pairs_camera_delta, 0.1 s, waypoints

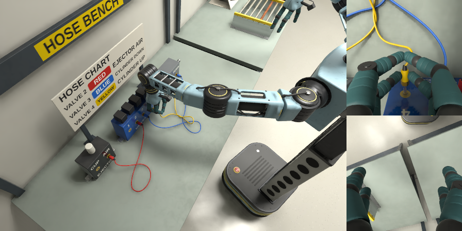R 536 -447 1037, 0 57 82, -78 51 -36, 112, tips 19 -66 131, 19 66 131, -19 66 131, -19 -66 131. L -69 -26 1040, 14 63 76, -52 70 -49, 0, tips 19 5 130, 19 -6 130, -19 -11 130, -19 13 131. Base. Camera 913, 1 -57 -82

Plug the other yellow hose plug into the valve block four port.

R: position x=+0 y=+0 z=+0 rotation rx=+0.0 ry=-0.1 rz=+0.0 | L: position x=-6 y=-3 z=+2 rotation rx=+1.1 ry=-1.2 rz=+0.8 grip=+1 thumb thumb_x=+0 thumb_y=-17 thumb_z=-10 index index_x=+0 index_y=+26 index_z=-17 middle middle_x=+0 middle_y=+29 middle_z=-17 ring ring_x=+0 ring_y=-29 ring_z=-17 | base forward=+0 left=+0 turn_left=+0.0
